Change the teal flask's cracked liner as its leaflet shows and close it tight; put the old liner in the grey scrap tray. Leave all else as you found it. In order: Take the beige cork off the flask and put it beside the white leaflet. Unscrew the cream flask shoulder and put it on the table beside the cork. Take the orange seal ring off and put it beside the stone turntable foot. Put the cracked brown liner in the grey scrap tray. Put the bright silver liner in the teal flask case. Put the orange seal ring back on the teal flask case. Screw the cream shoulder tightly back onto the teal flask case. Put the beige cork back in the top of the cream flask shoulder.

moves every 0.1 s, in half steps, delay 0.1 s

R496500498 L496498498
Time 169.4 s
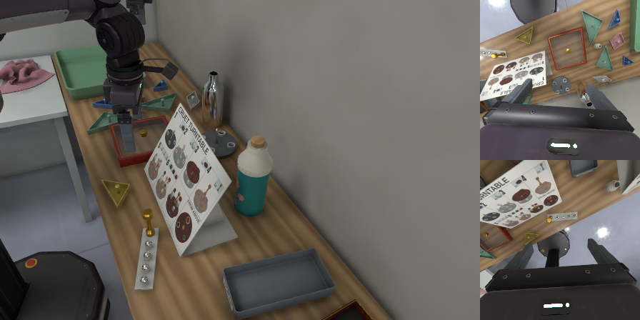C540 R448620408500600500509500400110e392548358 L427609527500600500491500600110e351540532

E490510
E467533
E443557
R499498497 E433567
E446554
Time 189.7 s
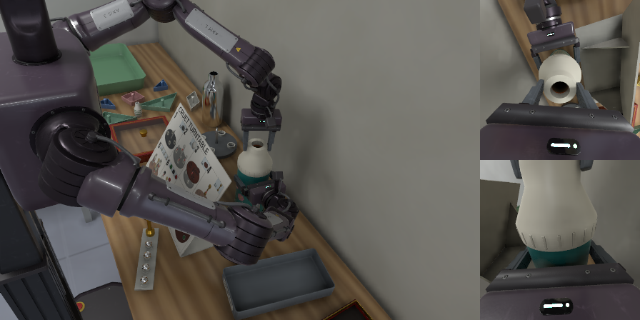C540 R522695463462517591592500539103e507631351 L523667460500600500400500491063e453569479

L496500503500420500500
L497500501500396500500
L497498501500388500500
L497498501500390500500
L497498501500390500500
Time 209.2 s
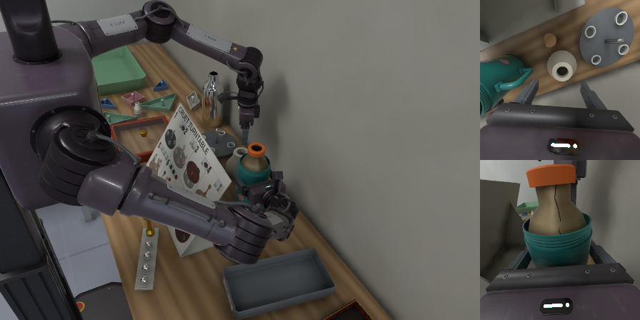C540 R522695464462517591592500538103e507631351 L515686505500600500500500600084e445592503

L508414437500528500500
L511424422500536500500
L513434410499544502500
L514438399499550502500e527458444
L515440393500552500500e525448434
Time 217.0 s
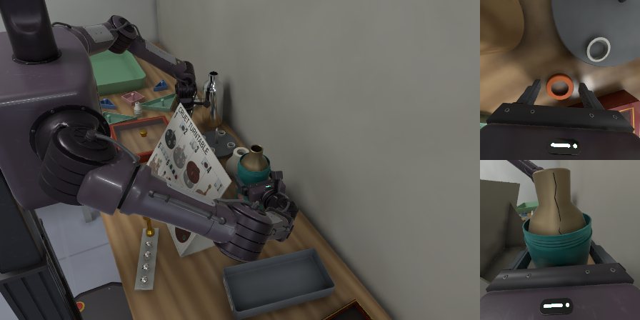C540 R522695464462517591592500538103e507631352 L457730559500600500496500400076e409612524

hold
hold
R497498496498500499514 L497484496
L497466496500498500492
L498442499
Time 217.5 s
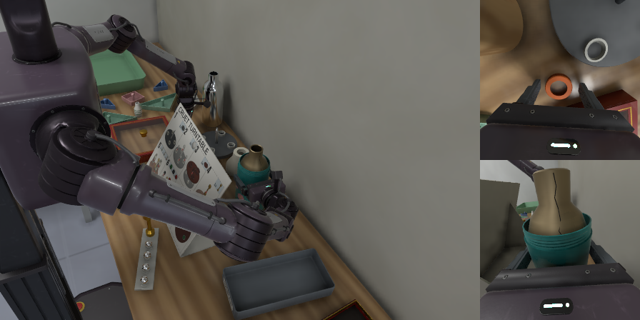C540 R522695464462517591592500538103e507630352 L458729558500600500496500400076e408611525

R499498497 L499422497500498500500
L501402498500496500500
L502390496500494500500
L501384498500492500500
R497496496 L502384501500492500500
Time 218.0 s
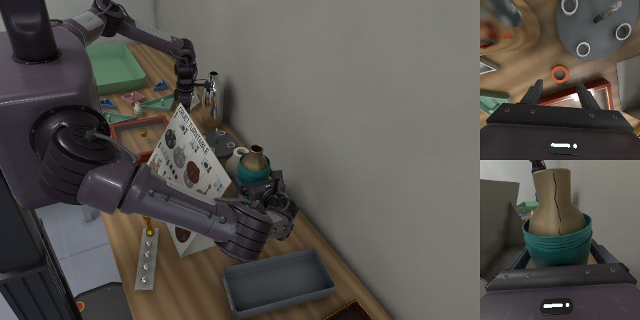C540 R521695464462518591592500538110e508630352 L458709558501600501499501400068e399599528

R499490493 L508394506500488496500
R504482488 L512406511503484490500
R506474485 L521420520506480480500
R504468484 L530432529508474472500
R503462486 L535442536511468465500
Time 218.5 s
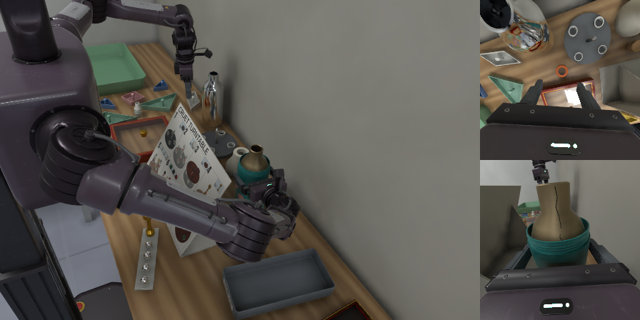C540 R522692462462518591592500538110e509627349 L462678562510599504513502401068e389591528

R501458489 L540448541513468462500
R499454493 L540450544513466462500
R497452496 L541452542513466462500
R499454497 L537460537511472465500
R498456499 L531472532510478472500
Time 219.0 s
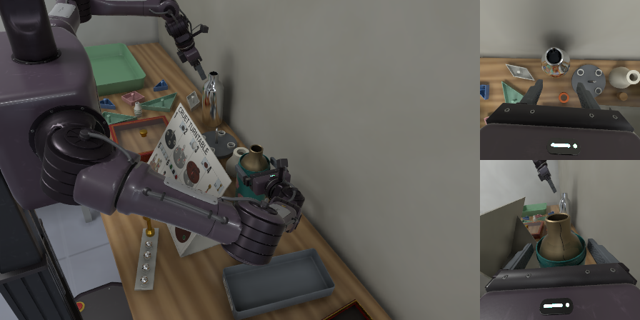C540 R523680460462518591592500538110e511620343 L473664574540589523545503411068e377593528

R495464506 L521492520507488483500
R494474512503498499460 L513508509e517496502
R494482512503498499460
R495486509500500500460 L503498499500500500500
L497498496
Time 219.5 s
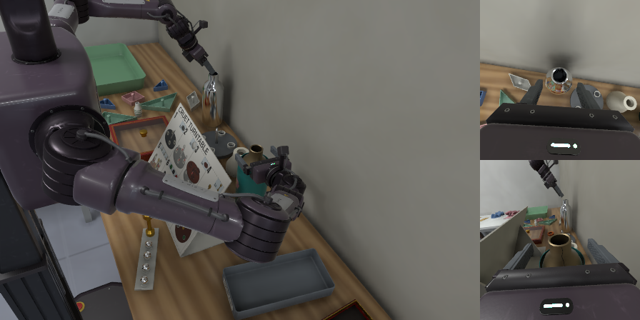C540 R522672463462517591592499539110e512616342 L478662580548582531554500416068e377593527

R496496498500500500468
R497498496
hold
hold
hold
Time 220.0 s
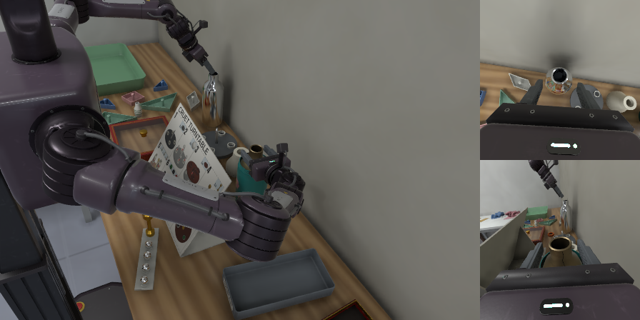C540 R521671464462517591592500539068e512615342 L478662580548582531554500416068e377593528

hold
hold
hold
R500498496
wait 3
R499498497500500500466 L503506499
L509516505
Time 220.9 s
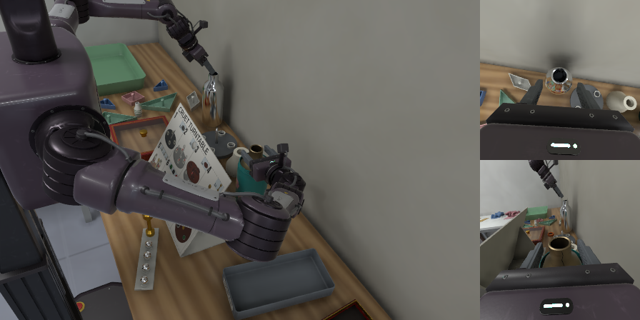C540 R522671464462517591592500539068e512615342 L478662580548582531554500416068e377593528

L517528511
L522534514
L519532512
R497498496 L516526508501500498466
L512518504
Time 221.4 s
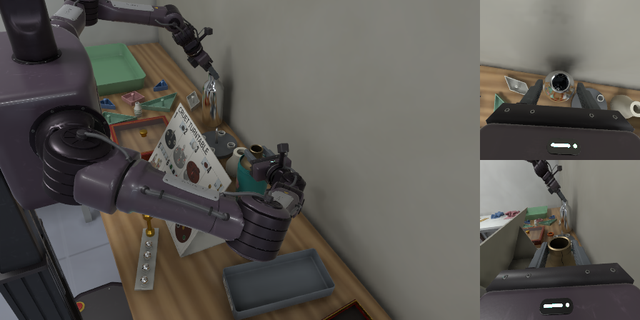C540 R522671464462517591592500539041e512615342 L483670583548582531554500416068e384595528

L506510501
R497498496500500500491 L503504499
R497496496
R499486497
R499472497
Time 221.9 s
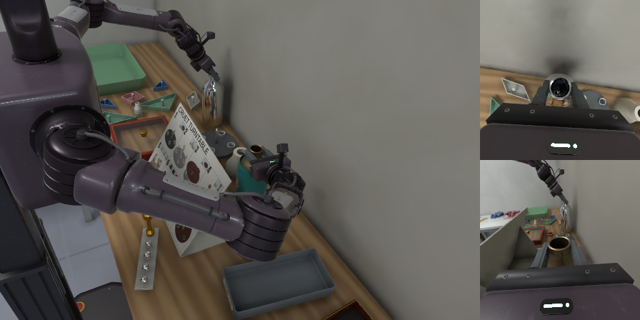C540 R521671463462517591592500539041e512615341 L485674584549582531554500416041e387596529

R499446497e505470494
R499426497 L497496496500500500490
R498408499 L496486495
R498398499 L494470495
R499394497 L491440486
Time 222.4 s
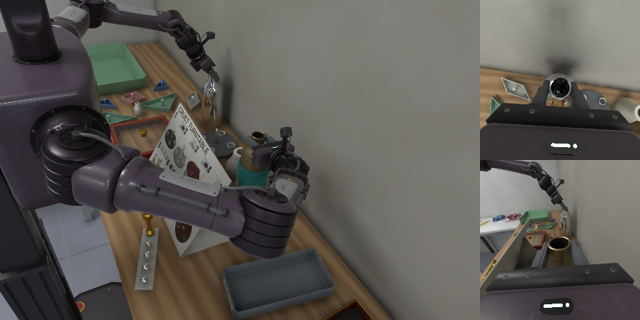C540 R522658463462518591592500539041e513606337 L485674584549582531554500416041e386596528

R498394495e498458486 L485416477
R497394492e499458488 L480404469
R498394495e497466489 L480400465
R497396496e497466494 L485402456
R499402493e495466493 L495410445
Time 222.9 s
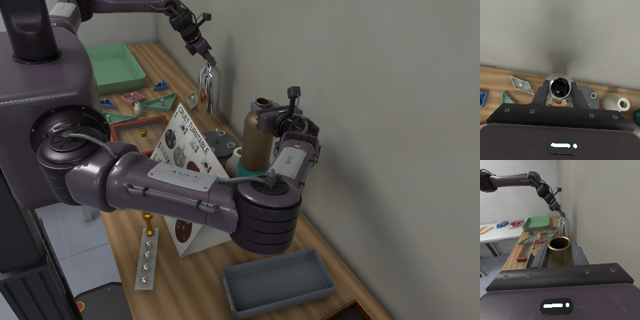C540 R522627463462518591592500539041e511594330 L481653579548582531554500416041e378591528

R509428471503504499500e489480474 L509428426500502500500
R521458441503508499500e481490454 L527440406501504498500
R532486417502510501500 L533446393501504498500
R535500406502512501500 L531450388500504500500e530470500
R536508404502514501500 L532452390500506500500
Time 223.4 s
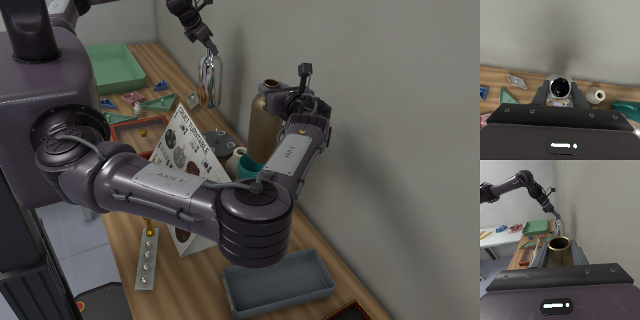C540 R526611453467518593594500534041e506589319 L484634558549582530552500415041e377588527

R532514408500514500500 L532454395
R524524415501514498500 L532458395500504500500
R519534420501514498500 L534460396501506498500e553450489
R516546425502514501500 L536464397501506498500e551432479
R512552430502516501500 L536466397500504500500e554422470
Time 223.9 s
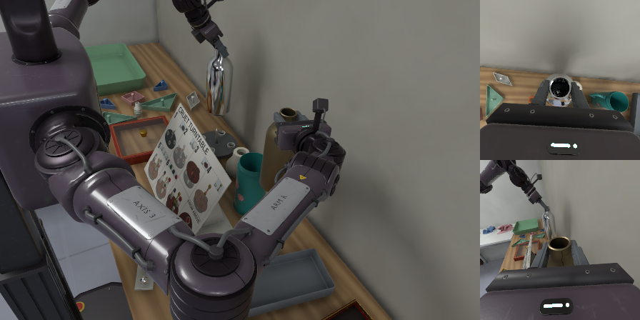C540 R535617428481517597598499520041e494593301 L494623528550582528548500412041e388577526

R509556430500516500500 L537474398500504500500e558422462
R508554432499516502500 L538480400501506498500e561436460
R507554434499516502500 L539490403501506498500e564442454
R507556434500514500500 L543496405500506500500e571452451
R509556435500514500500 L544496406500506500500e575466451
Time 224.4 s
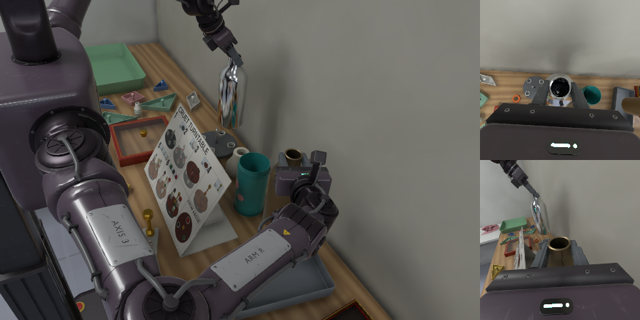C540 R538633409496517598600500504041e481598290 L505617500552582525544500410041e403558516

R509556435500516500500 L544498406500506500500e578478450
R507552438500516500500 L544496406501504498500e575482447
R505546442500514500500 L542496407501504498500e571486442
R502532458500510500500 L535496419500504500500e560490445
R501520476500506500500 L529498436500504500500e549494453
